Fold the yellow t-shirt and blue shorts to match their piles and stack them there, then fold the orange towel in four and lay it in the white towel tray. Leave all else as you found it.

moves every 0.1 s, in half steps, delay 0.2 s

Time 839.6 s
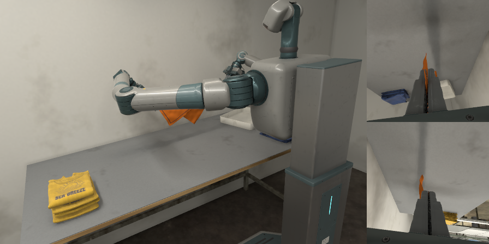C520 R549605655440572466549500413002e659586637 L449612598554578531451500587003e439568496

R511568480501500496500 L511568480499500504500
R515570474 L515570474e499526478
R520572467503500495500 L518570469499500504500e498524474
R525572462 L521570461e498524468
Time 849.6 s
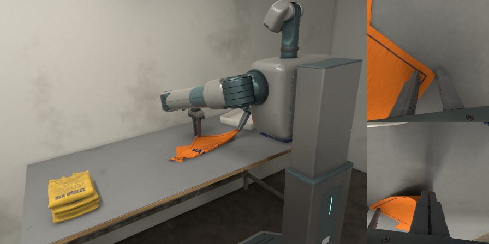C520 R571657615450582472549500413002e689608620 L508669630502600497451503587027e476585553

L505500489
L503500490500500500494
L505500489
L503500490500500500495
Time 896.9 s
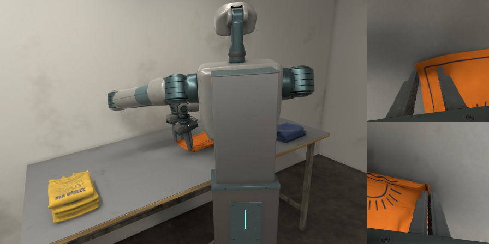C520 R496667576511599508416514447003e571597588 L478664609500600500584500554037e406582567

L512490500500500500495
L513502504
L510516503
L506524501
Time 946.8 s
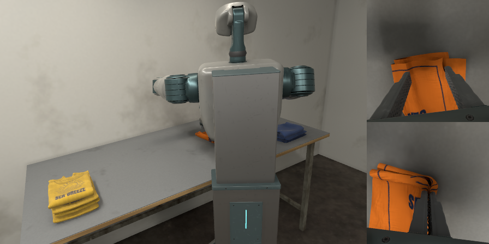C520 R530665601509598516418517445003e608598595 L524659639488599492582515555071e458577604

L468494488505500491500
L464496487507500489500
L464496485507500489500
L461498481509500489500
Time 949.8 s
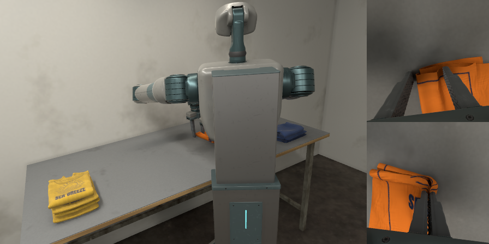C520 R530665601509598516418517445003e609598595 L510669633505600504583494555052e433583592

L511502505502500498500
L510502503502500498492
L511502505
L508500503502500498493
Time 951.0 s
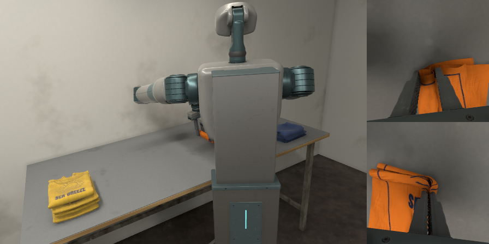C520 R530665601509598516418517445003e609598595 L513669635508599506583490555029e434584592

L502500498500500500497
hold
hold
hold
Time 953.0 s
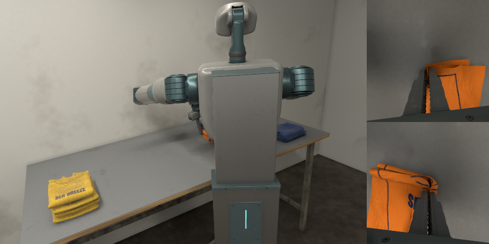C520 R530665601509598516418517445003e609598595 L516669637514599509582484555007e433584592

R504486499 L502482500499500496500
R506476501 L504474499497502494500
R510470503 L504470497495502495500
R512464502 L506468497493502495500
R514462502e512456514 L508466497493502495500
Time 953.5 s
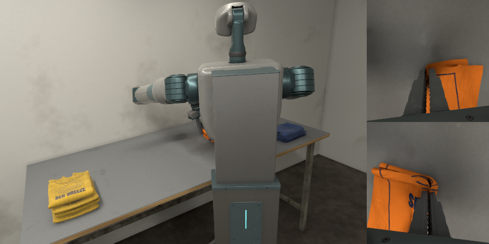C520 R531662601509598517418517445003e609597595 L516666637516598507582483554006e432583591

R515460504e511440519 L510466499494502497500
R515462506e512444516 L510468499495500497500
R511474505 L508478499
R508486501
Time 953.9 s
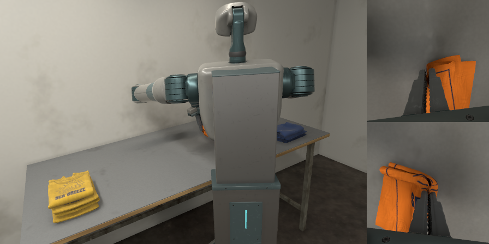C520 R533656602509598517418517445003e611589598 L517661637519598504582482554006e432581592

hold
hold
hold
R504488501 L504488501
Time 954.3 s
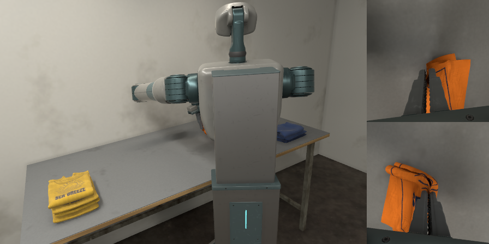C520 R534654603509598516418517445003e612587598 L517659637519598503582482555006e432581592

R507478505 L505478505
R510468511 L507468509
R512464513 L508464511
R512458516502498500500 L510460513500498500500
R513456518 L510458515
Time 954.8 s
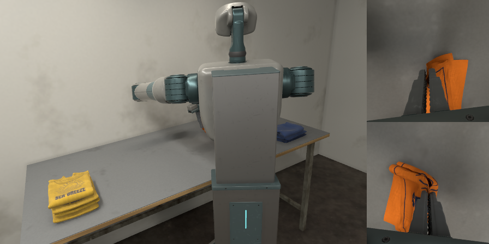C520 R535651604509598516418517445003e613584599 L518656639519598503582482555006e433579593

R515454522 L512456516498498500500
R517452524500498500500 L513454520
R520450526 L515452522500498500500
R522450527500498500500 L517452522500498500500e520472515
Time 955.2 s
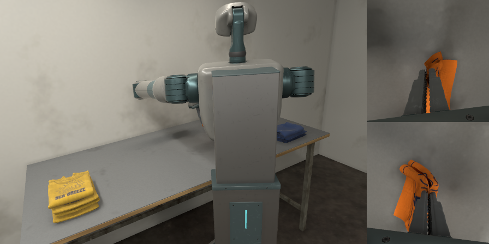C520 R537644608509598517419517445003e615579600 L519649642519598502581482555006e435576595

R522450529502498500500e523448505 L519452524
R522450531502496500500e523432505 L518452528500498500500
R525452535e525436503 L518454530500498500500
R527454537e531450502 L519454532500496500500
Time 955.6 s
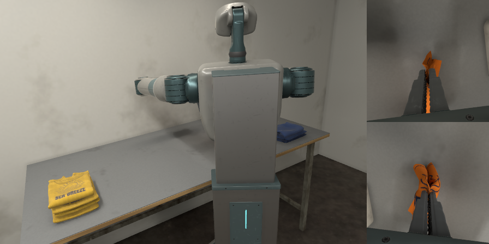C520 R540636613509598517419517444003e619571601 L522641646520598502581483556006e438571597

R530456538500498502500 L521458533
R530458538 L523460535
R532460540500496500500 L523460537500498500500
R532464540 L523464535
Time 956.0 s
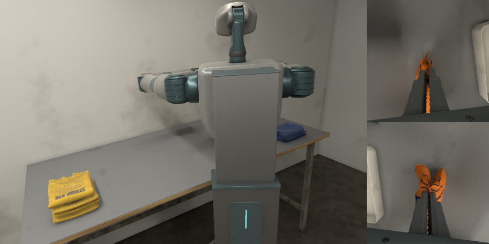C520 R544628619508598518420517442003e624564601 L525634652520598502580483558006e444568600

R532468540 L523468535500498500500
R532470540502498500500 L521472535
R530474542 L523476535502496500500
R530478542502498502500 L521478537
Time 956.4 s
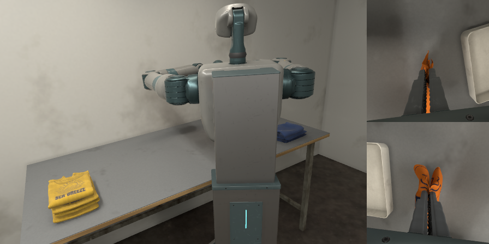C520 R549622626508598518421517441003e628560600 L528629658520598502579483558006e450565603

R528480541 L521480535
R527482537502498500500 L521482533500498500500
R525484533502498500500 L520486530
R524486531502498500500 L518488528e544492512
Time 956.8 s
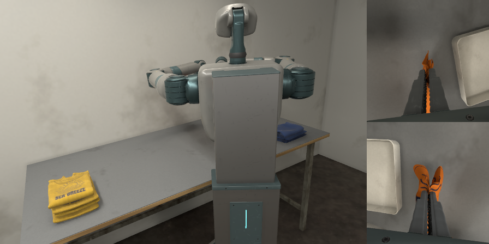C520 R554619634507598518422517440003e631559599 L532625665520598503578482560006e456564605

R522488529 L515490524e540492511
R520490526500498500500 L513490522502498500500e534492509
L510494513
R507496507
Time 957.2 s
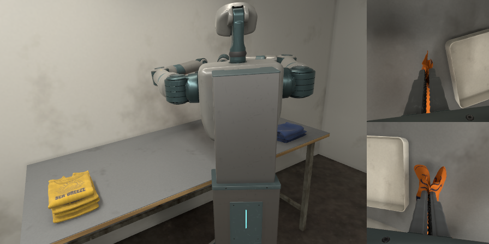C520 R558617640507598519422517440003e633557599 L535624670520598502578483560006e462562607

R502494502
hold
hold
hold
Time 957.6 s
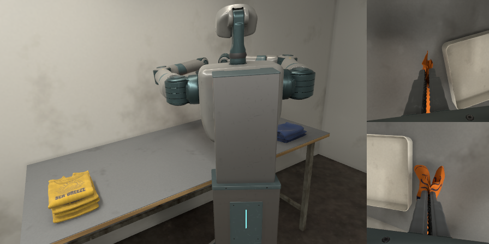C520 R559617641507598518422517439003e633558599 L535623671520598503578482561006e463561607

hold
hold
R499498496
R497498496
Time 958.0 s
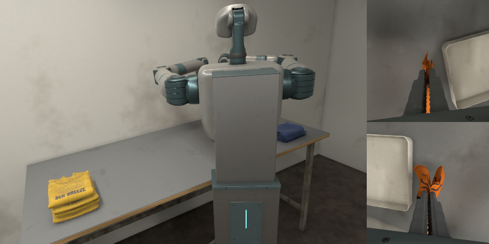C520 R559617641507598519422517439003e633558599 L535623671520598503578482561006e463561607

hold
hold
hold
hold
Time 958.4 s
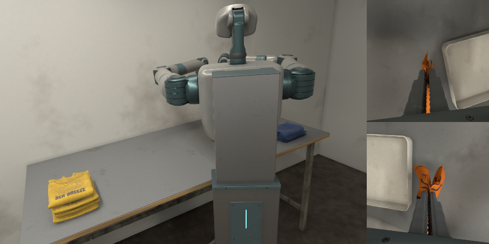C520 R558617641507598519423517439003e633558599 L535623671520598503578482561006e463561607

R502498498
B500499500
B503495501
B508487502
L504498499498500500500 B514478504
B519469506
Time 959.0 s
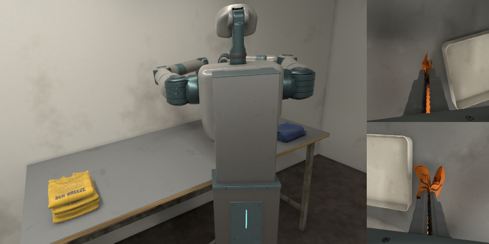C520 R559616641507598519423517439003e635558600 L536623672520598503577482561006e465562608

B523462507
B527455507
B530450508
B532447510
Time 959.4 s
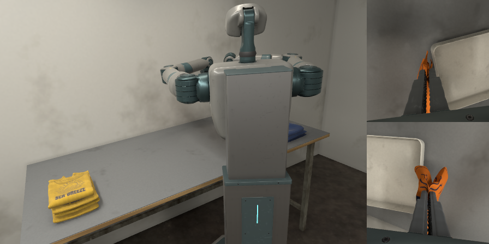C520 R572617650507598519424517438003e650558611 L548623680520598503576483562006e480562616

B534445510
B535443510
B535443510
B534445509
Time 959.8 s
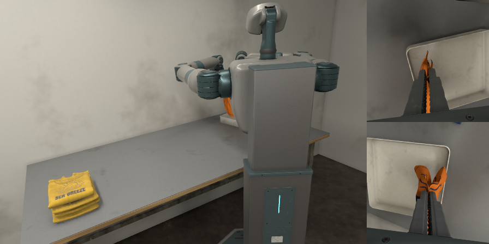C520 R591617663506598519426517435003e671558627 L567623692520598503574483564006e501562627

B532448509
B529453508
B525458507
B521465506
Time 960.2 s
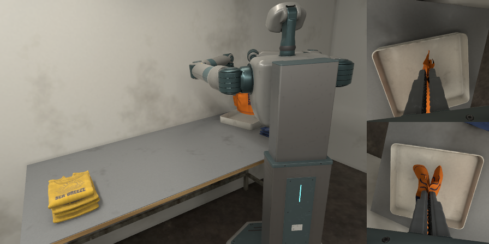C520 R611617678505598519427517433003e691558643 L586623706520598504573483567006e521561638

B516473505
B511481503
L495498497502500500495 B506490502
hold
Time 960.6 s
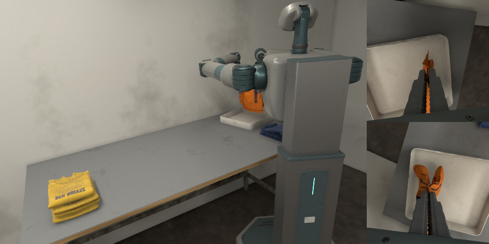C520 R623617687505598519429517432003e701558652 L597623715519598504572483568006e531561644

hold
hold
hold
hold
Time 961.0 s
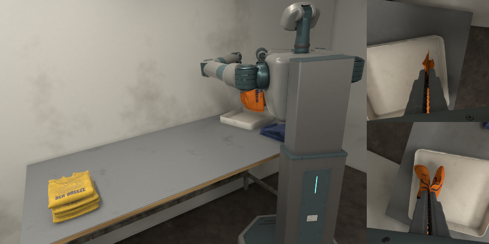C520 R623616687505598519429517432003e702558653 L597623715519598505571482568005e532561644

hold
hold
hold
hold
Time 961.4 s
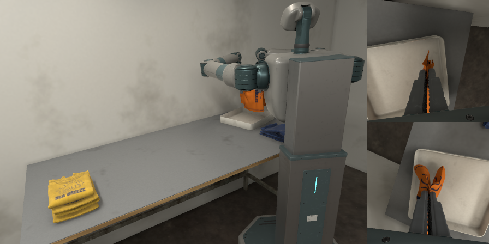C520 R624617688505598519429517432003e702558653 L598623715519598505571483568005e532562644

hold
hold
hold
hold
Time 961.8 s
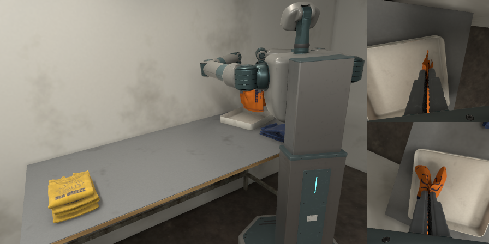C520 R623617687505598519429517432003e702558653 L597623715519598505571482568005e532562644

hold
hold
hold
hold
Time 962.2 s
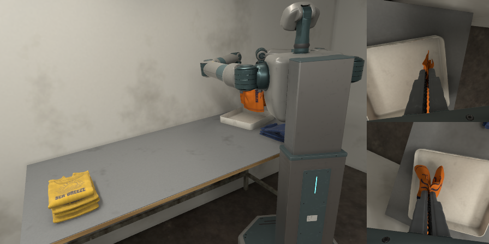C520 R623617687505598519429517432003e702558653 L598623715519598505571482568005e532562644

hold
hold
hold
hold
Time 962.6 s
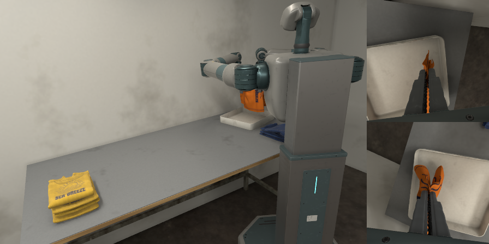C520 R623617687505598519429517432003e702558653 L598623715519598505571482568005e532562644

R502506498 L501504496
R502514498502500498500 L501510496502500498500
R502522498 L501516496
R501524496504500497500 L500520498502500498500
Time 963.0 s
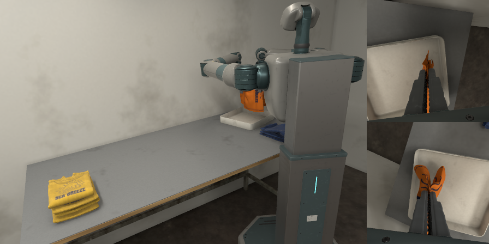C520 R623617687505598519429517432003e702558653 L598624715520598505571482568005e532562644

R501526496 L499524496502500498500
R501528496504500497500 L499526496504500497500
R501530496 L499526494503500495500
R499532494504500497500 L499526494503500495500
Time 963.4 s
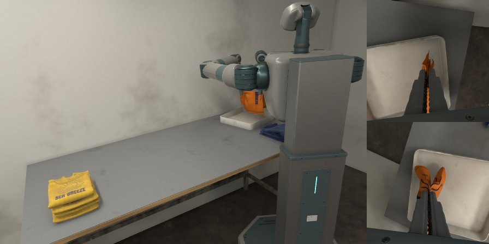C520 R624622687507598521429519432003e701561653 L598628715521598506571481567005e530565644

R499532494503500495500 L499528494503498495500
R499534492503500495500 L499528494503500495500
R499532492503500495500 L499528492503500495500
R499532490505500495500 L497526492503500495500
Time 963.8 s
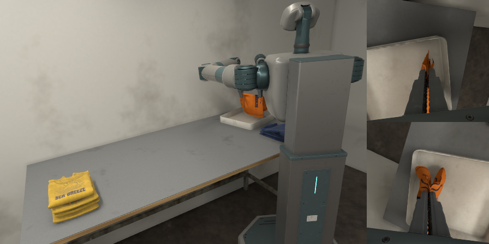C520 R623627687509597522429522433003e700564653 L597633714523597508571478567005e527569642

R499528490505498495500 L497526490505500495500
R494524489507498495500 L496524488505500493500
R490520485507500493500 L490522485507500493500
R483518480507500491500 L485522482507500491500
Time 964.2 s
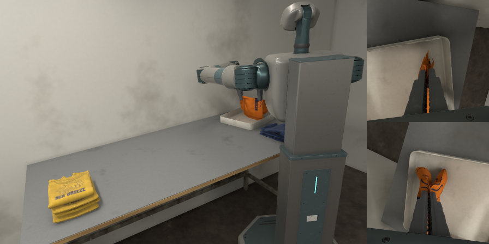C520 R623633686511596525430526433003e699567653 L597637714526596510570474566005e524572641

R476516475507500491500 L481520480509500491500
R472514470507500491500 L479518477509500491500e454518474
R469516468509500491500 L478518475509500491500
R469518468509500491500 L479518477507500491500
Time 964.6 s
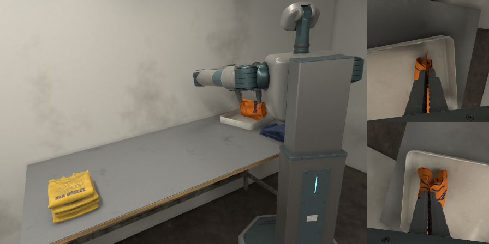C520 R620636683516594529432531434003e693568653 L594642711530594514569468565005e516576636

R472520470509500493500e452506501 L479520477507500491500
R474522471509500493500 L481522478509500491500
R474526473509500491500 L483524478509500491500
R474528471509500491500 L483524480509500491500
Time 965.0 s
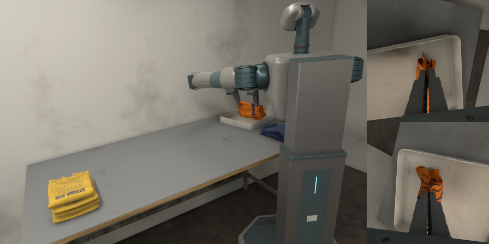C520 R615640678520592534433538436003e684569653 L590645707535592518567462564005e508579631

R474530473509500491500 L483526480509500491500
R476530475509500493500e451506495 L485524482509500491500
R478530475507500493500e449488495 L485524482507500491500
R481530476507500493500 L488524484507500491500
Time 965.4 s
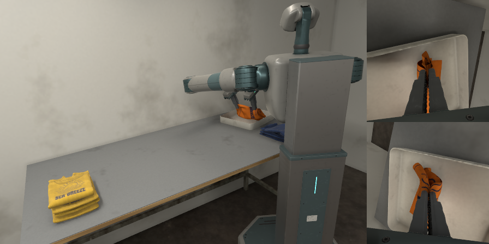C520 R610645673525589538435545438003e676572653 L587650704539589523565455561005e502584625

R483530478507500493500 L486526484507500493500
R483530480505500493500 L488524486507500493500
R485528482505500495500 L490522487505500495500
R488528484505500495500 L492522487505500495500
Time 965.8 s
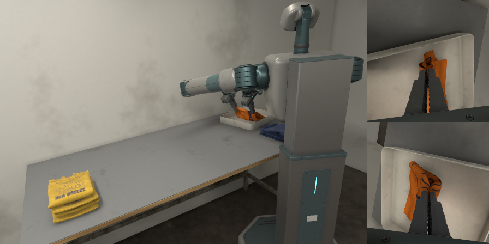C520 R606650670529586542437550440003e668572651 L585654702544586527563450559005e497587621

R488528486 L492520489505500495500
R488528486503500495500 L492520489
R490526487503500495500 L493516491503500495500
R492524487 L495516491503500495500
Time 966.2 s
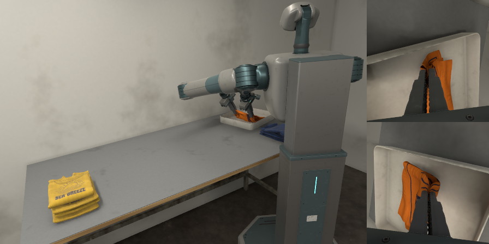C520 R604655667531584544439553442003e663575650 L583658700546584529561446558005e495590617

R492522489504500497500 L495516493
R495520491504500497500 L497512494504498497500
R495518493 L497512494504498497500
R497514494 L497510494504500497500
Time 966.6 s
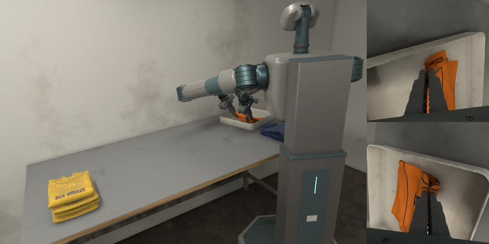C520 R602660666533583545440556443003e659579649 L582661699548582530560444557005e494592615

R497510494502500498500
R499504496
hold
hold
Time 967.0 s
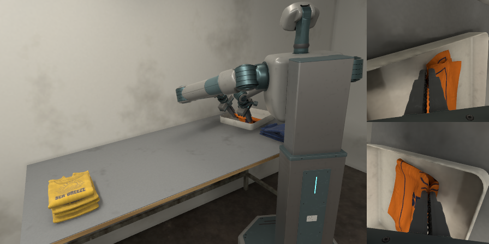C520 R601662665534582546441557443003e657580648 L581663698549581532559443556005e493593614

hold
hold
R504498497
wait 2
R504494497500500500514 L502494498500500500514
R501492496500500500527 L502492498500500500525
R499488496 L499488496
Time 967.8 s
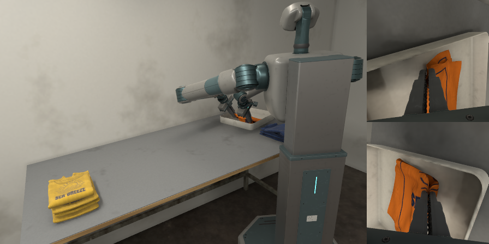C520 R601662665534581547441557443008e657580648 L581663698549581532559443556005e493593614

R497486494500500502510 L497486494500500500510
R497484494498500502500 L492484489498500502500
R497482492499500504506 L488482484496500503506
R493476491497500506500e503482504 L481476478495500505500
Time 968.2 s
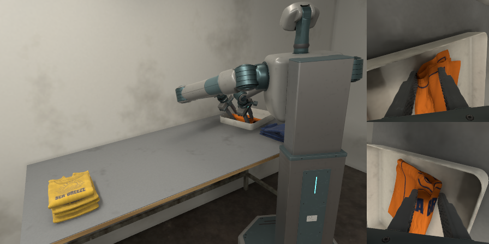C520 R601661664534582547441557443040e657579648 L580662698549581532559443556040e492592613

R490470487495498509504 L476470473493500507504
R488458487491498511500 L474460471489502510500
R488452486488498516500 L476452473484502512500e495456511
R490442489485498520500 L481442478480502515500
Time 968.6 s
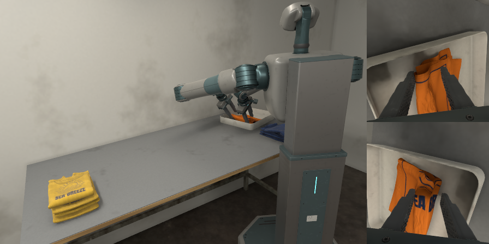C520 R599657663531584545439554442050e659576649 L577658695546584529561446558050e489588612

R495436491485498524500 L486436484478502517500
R499432494483498525500 L492432489476502519500
R501434496485498524500 L497434494476502517500
R502452498488498518500 L499450496482502513500
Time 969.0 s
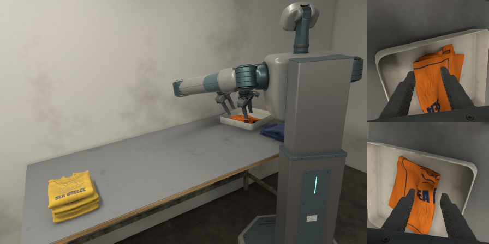C520 R598647662520590538434541437050e668571651 L573649691539590519566458563050e491580616

hold
hold
L500496498
hold
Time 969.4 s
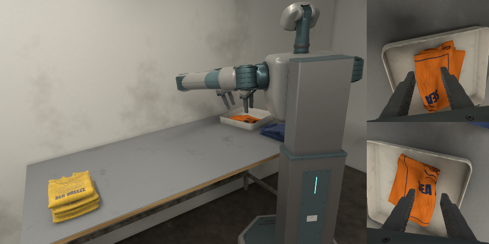C520 R598640661511594532431531434050e673569653 L573641691533594510569469566050e494575620

hold
hold
hold
L504498497
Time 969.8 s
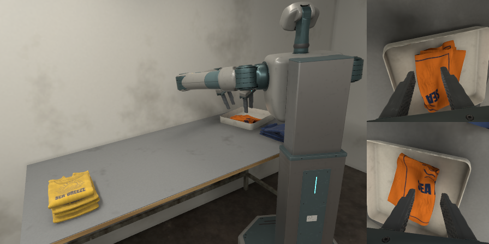C520 R597640661511594532431531434050e673569653 L573641691533594509569469566050e494575620

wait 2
R507492493 L510498503502500502497
R511486490498498502500 L517498506503500504494
R516480488498496502500 L525498509
R520476487499496504500 L530500512503498504495
